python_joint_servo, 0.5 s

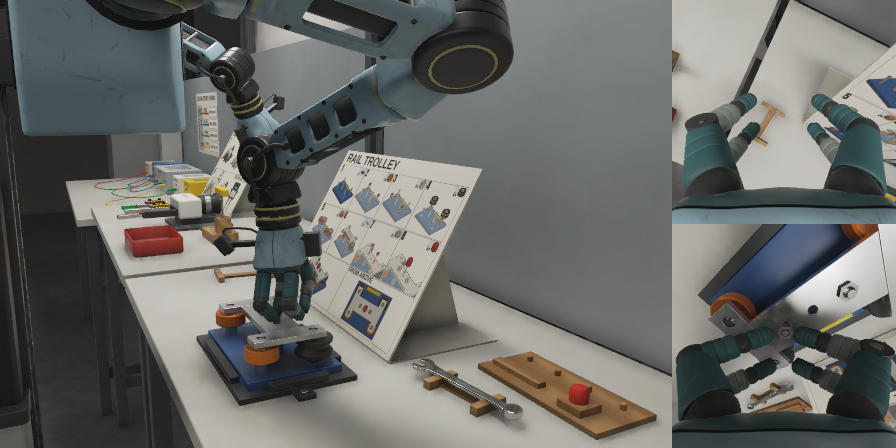R joints 81 9 -122 118 -118 70 -118, 259 -10 66, 7 -5 -100, 57 82 0, 16, tips 19 -16 109, 19 16 109, -19 15 109, -19 -16 109. L joints 24 111 -46 134 -120 50 -16, 397 429 224, 42 20 -88, 42 -91 0, 56, tips 19 36 131, 19 -36 131, -19 -36 131, -19 36 131. Torso joints 842. Base. Camera -11 -735 353, 42 89 -19, 90 -43 0
right.servo_j([1.411, 0.165, -2.129, 2.052, -2.064, 1.221, -2.055])
right.gripper.move(0.016)
right.move_thumb(0.019, -0.016, 0.109)
right.move_index(0.019, 0.016, 0.109)
right.move_middle(-0.019, 0.015, 0.109)
right.move_ring(-0.019, -0.016, 0.109)
left.servo_j([0.415, 1.936, -0.796, 2.334, -2.099, 0.879, -0.280])
left.gripper.move(0.056)
left.move_thumb(0.019, 0.036, 0.131)
left.move_index(0.019, -0.036, 0.131)
left.move_middle(-0.019, -0.036, 0.131)
left.move_ring(-0.019, 0.036, 0.131)
torso.move(0.842)
base.move(0.000, 0.000, 0.000)

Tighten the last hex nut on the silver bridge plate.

right.servo_j([1.528, 0.084, -2.212, 2.043, -2.041, 1.047, -2.875])
right.move_thumb(0.019, -0.017, 0.109)
right.move_middle(-0.019, 0.016, 0.108)
right.move_ring(-0.019, -0.015, 0.108)
